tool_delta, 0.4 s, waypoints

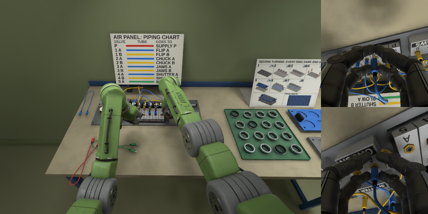R 65 673 602, 11 97 22, -91 0 42, 6, tips 19 -12 146, 18 10 145, -18 13 146, -18 -13 146. L -131 594 493, 13 92 37, -94 0 34, 0, tips 18 6 146, 18 -6 146, -18 -12 146, -18 13 146. Base. Head 0 46. Camera 741, 0 72 70, 100 0 0

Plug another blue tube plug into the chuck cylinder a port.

R502500500500500500516t500496501i500511501m500503501r500497500 L501500500500500500501t500497498i500505498m500507498r500493497 B500500500
